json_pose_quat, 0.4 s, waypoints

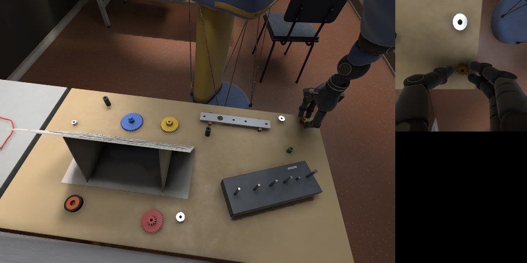R 566 -406 849, 0 0 -100, -43 90 0, 32, tips 0 -28 176, 15 26 178, -15 26 178. Base. Camera 465 -1059 1472, -29 45 -85, 80 59 4
{"arm": {"position": [0.566, -0.406, 0.849], "rotation": [0.001, 0.223, -0.975, 0.001], "gripper": 0.032, "thumb": [0.000, -0.028, 0.176], "index": [0.015, 0.026, 0.178], "middle": [-0.015, 0.026, 0.178]}, "base": [0.000, 0.000, 0.000]}

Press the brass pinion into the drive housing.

{"arm": {"position": [0.566, -0.406, 0.845], "rotation": [0.000, 0.223, -0.975, 0.001]}}
